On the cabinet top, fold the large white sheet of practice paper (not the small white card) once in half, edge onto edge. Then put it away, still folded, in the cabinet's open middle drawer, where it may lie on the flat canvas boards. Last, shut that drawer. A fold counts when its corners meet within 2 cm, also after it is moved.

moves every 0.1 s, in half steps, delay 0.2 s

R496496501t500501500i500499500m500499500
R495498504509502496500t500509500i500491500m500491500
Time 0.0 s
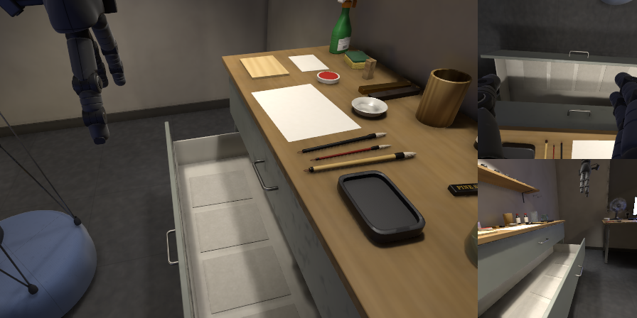C538 R445555359499600500477500597152t500408677i515590678m485590678e381401301

R489500504522506491500t500512500i500488500m500488500
R484502502531510486500t500511499i500489499m500489499
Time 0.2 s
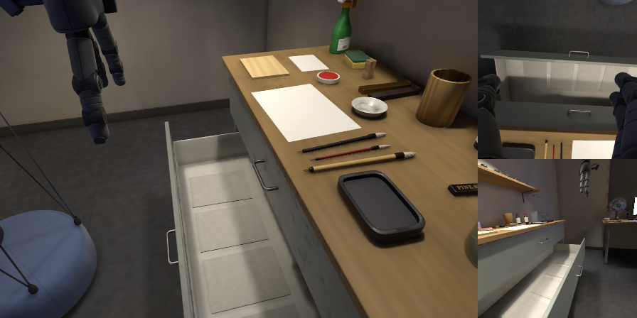C538 R445555360500600502477498597152t500411677i515587679m485587679e379402298

R482502503535510484500t500508499i500490499m500490499e408582388
R484502504535510484500t500507500i500489500m500489500e412582403
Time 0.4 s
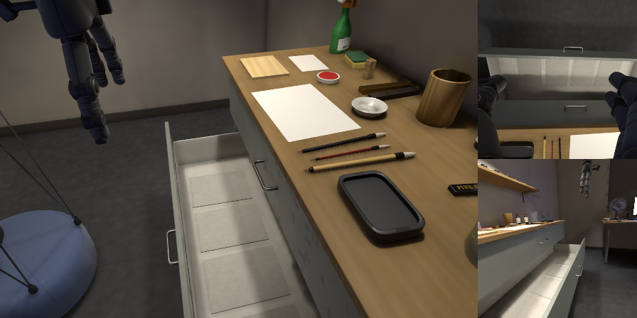C538 R444556360505599513480488597136t500420677i515578678m485578678e371409287

R488502507531510486500t500506500i500488500m500488500e413592410
R488502509530508488500t500506500i500488500m500488500e416606417
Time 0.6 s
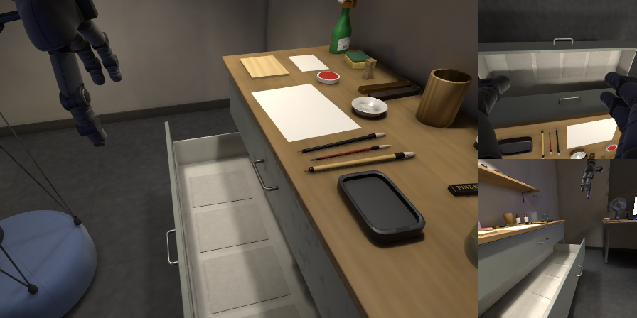C538 R442556361511596525483477596126t500424677i515572678m485572678e362417277

R488504509524506490500t500507500i500488500m500488500
R491502504520506490500t500508500i500488500m500488500
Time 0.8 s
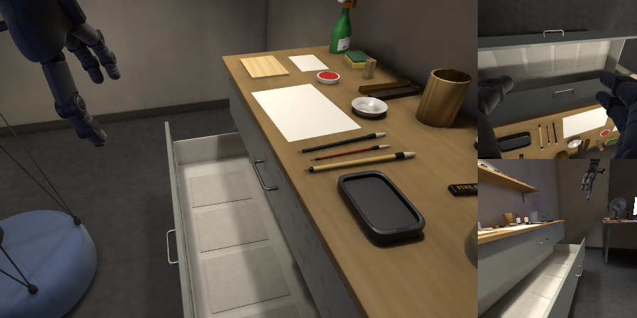C538 R441557362516592535485467593114t500428677i515565678m485565678e353427268

R491502506518506491500t500508500i500489500m500489500
R495502510519504493500t500509500i500495500m500495500
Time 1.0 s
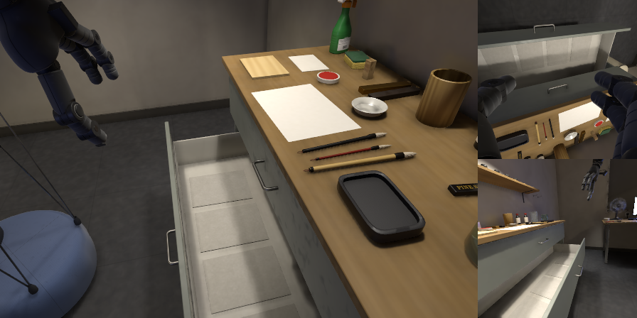C538 R441557362520589541485461591103t500432677i515557678m485557678e346437262

R501502514517504493500t500509500i500497500m500497500
R504504516515504494500t500510500
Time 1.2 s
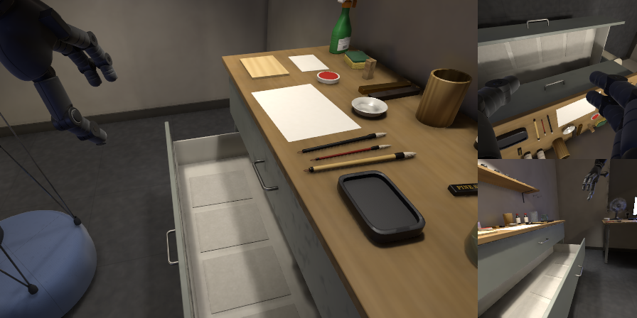C538 R440557363523585547486455588092t500437677i515552678m485552678e340447258

R507504519510504494500t500499500i500497500m500497500e478574487
R509502518t500505500i500492500m500492500e486614491
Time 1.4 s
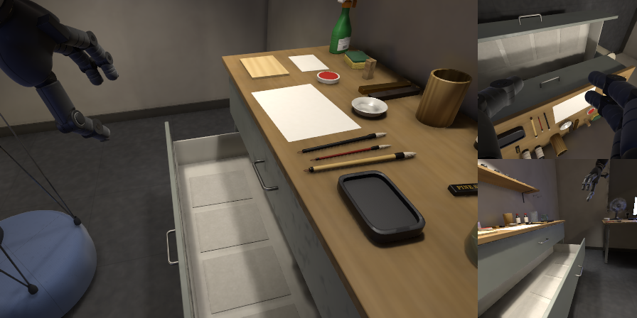C538 R441558365525582551486451586086t500443677i515552678m485552678e337454256

R511502517i500499500m500499500e488644496
R510502513500500500500t500509500i500496500m500496500e496642506
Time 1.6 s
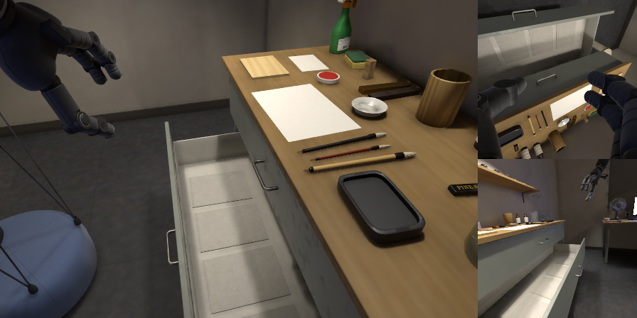C538 R442558367527580553486449585084t500443677i515549678m485549678e335465255

R510500513t500502500i500503500m500503500e504598509
R508500514i500503500m500503500e508562510
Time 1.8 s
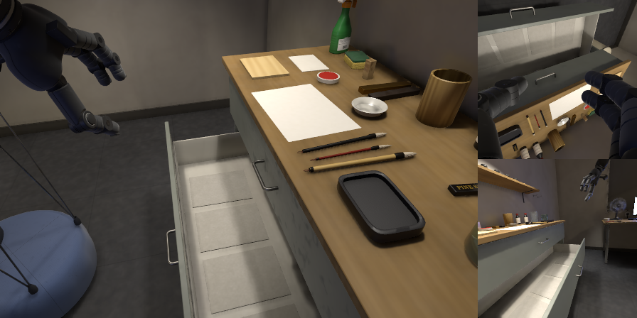C538 R444559368527580553486449585077t500448677i515548678m485548678e335480255

R508500516e513550512
R508500516e511550513
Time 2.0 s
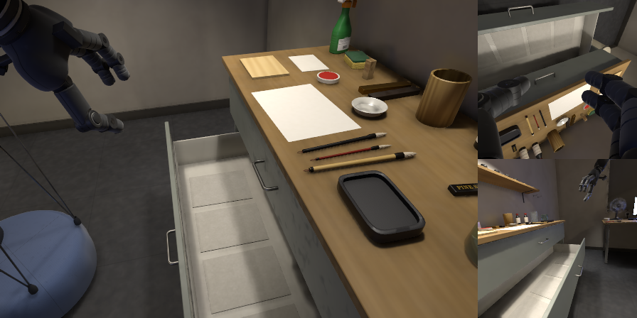C538 R445559369527580553486449585077t500449677i515549678m485549678e336487256

R510500513e511546513
R512502515e512550515
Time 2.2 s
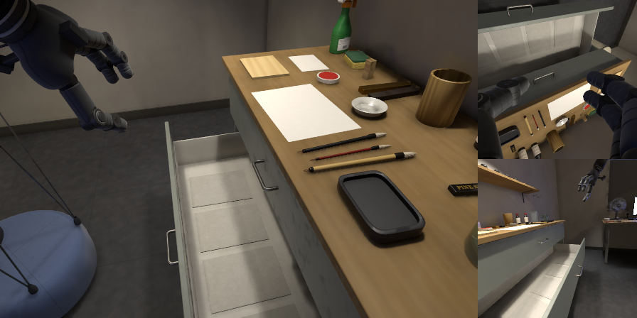C538 R446560371527580553486449585079t500449677i515550678m485550678e338493258

R520504522e528570528
R530504531496498500500e545578538
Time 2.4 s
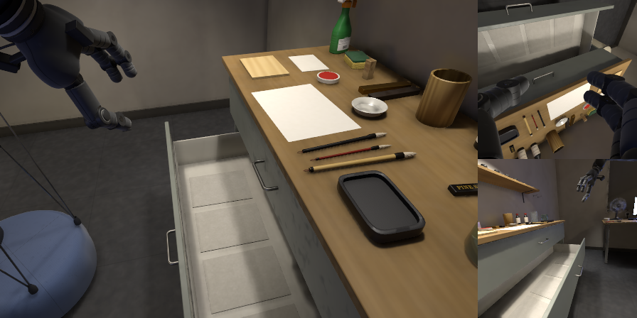C538 R447560372527580553486449585079t500448677i515550678m485550678e339498260

R534506538494498500500
R535504540494498500500
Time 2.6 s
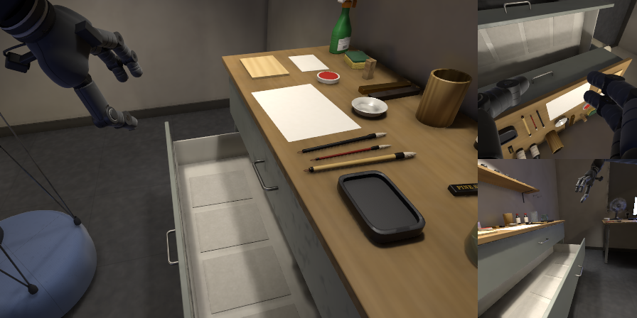C538 R450561375527581553485449585079t500448677i515550678m485550678e344507264

R538506543494498500500
R544508547492498501500
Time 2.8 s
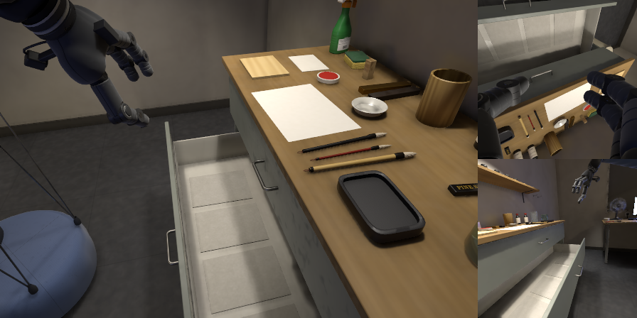C538 R454562379526582551485451586080t500448677i515550678m485550678e350513268

R551510553492498501500
R558512559490498502500
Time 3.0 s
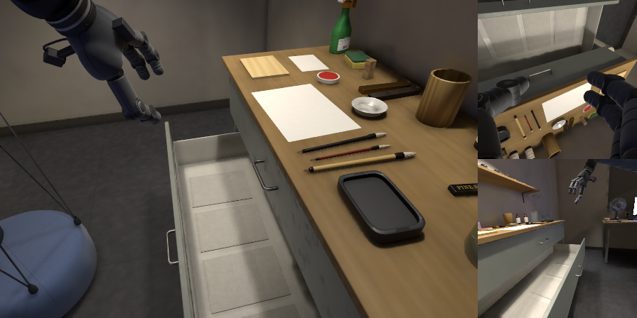C538 R459563384526583550484453587080t500448677i515550678m485550678e358518275

R565514567488498503500
R568512570487498501500
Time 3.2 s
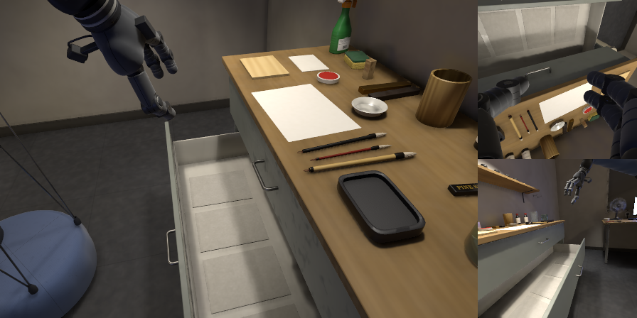C538 R465565389525585547483456588080t500448677i515550678m485550678e367523282

R563512567487498501500e587498573
R559510563487496501500e582472560
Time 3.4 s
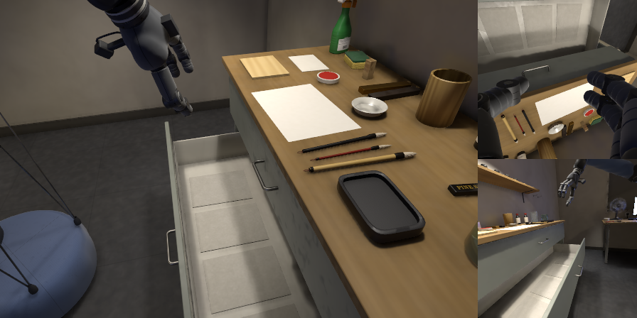C538 R473567397523587544483459590080t500448677i515550678m485550678e377526292

R557508557486496501500e580458556
R555510558486496501500e580454561
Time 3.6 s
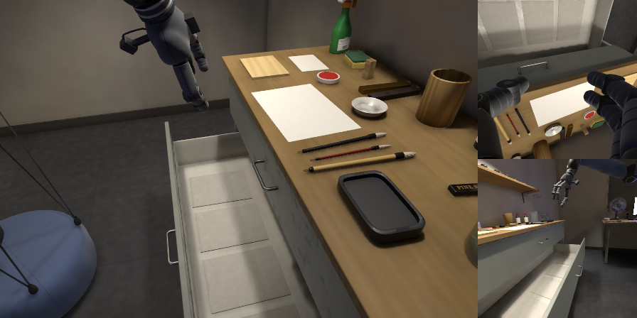C538 R480568403522589540482463591080t500448677i515550678m485550678e386523299

R554510556484496502500e577450564
R555510558481496501500e577446571
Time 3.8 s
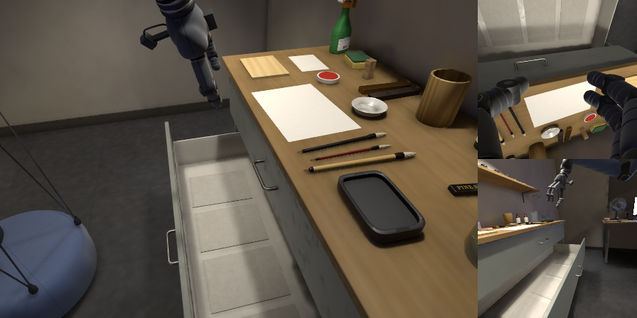C538 R486570409520591536480468593080t500448677i515550678m485550678e395518305

R556510560481494501500e578442579
R559510563479494502500e581436591
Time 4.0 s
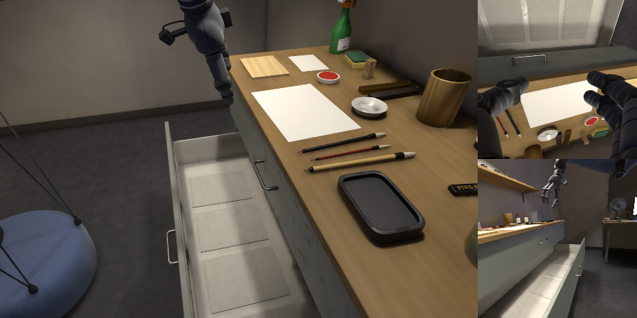C538 R492571415519593531479473594080t500448677i515550678m485550678e403512313

R564510565477494503500e581432608
R569510572475494503500e584428630
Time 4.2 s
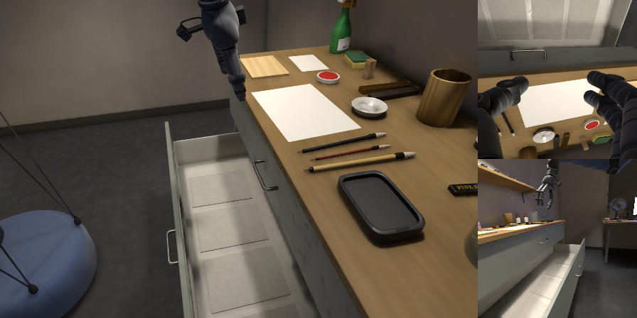C538 R498573421517595524477480595080t500448677i515550678m485550678e411506322

R568512574475492503500e577426641
R568512574475492503500e565424648
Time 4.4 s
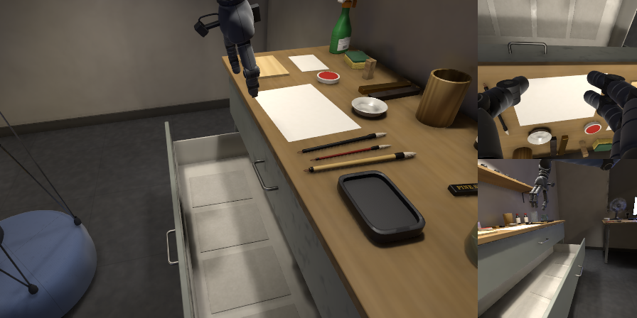C538 R506575428515597517475488596080t500448677i515550678m485550678e420498336

R551506553483496500500e546442617
R523498525491498499500
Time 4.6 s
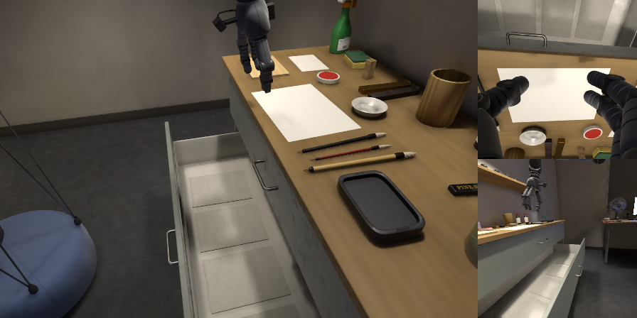C538 R513577435513599509472495596080t500448677i515550678m485550678e427490351

hold
hold
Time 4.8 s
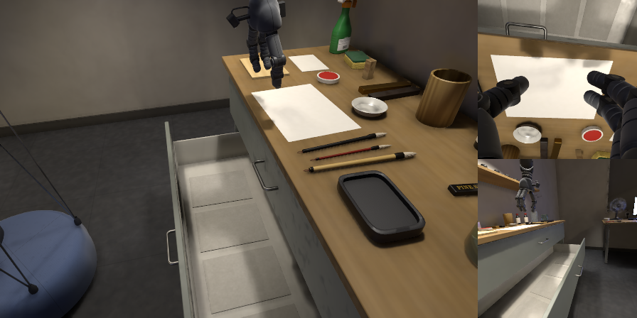C538 R517577438512599505471499596080t500448677i515550678m485550678e429486357

hold
hold
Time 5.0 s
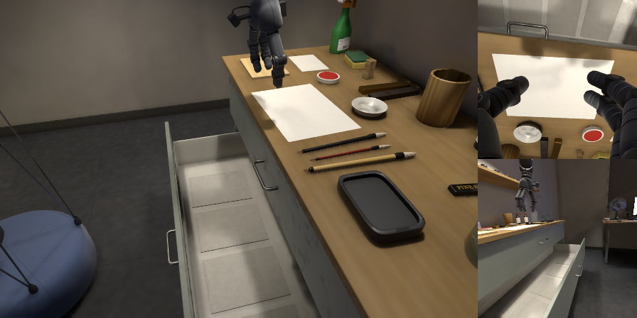C538 R516577438513599505471499596080t500448677i515550678m485550678e429486357

R497498508
R495498509
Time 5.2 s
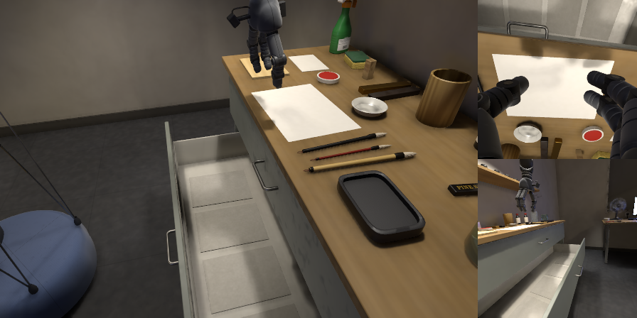C538 R516577438513599505471499596080t500448677i515550678m485550678e430486357

R494496507
hold
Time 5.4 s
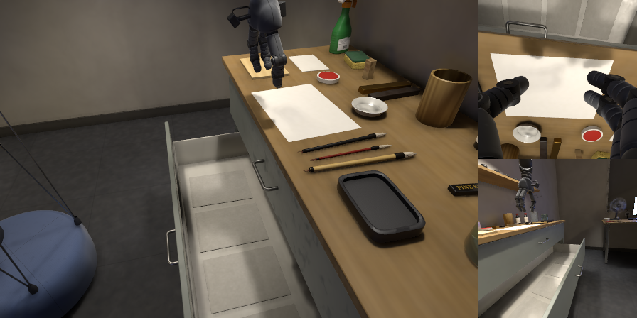C538 R516577439513599505471499596080t500448677i515550678m485550678e430486358

hold
hold
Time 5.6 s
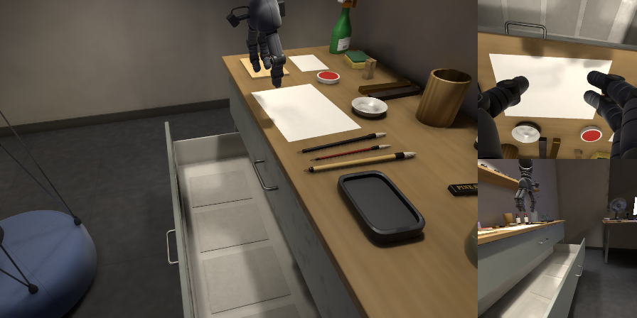C538 R516577439513599505471499596080t500448677i515550678m485550678e430486358

hold
R523516508e510488535
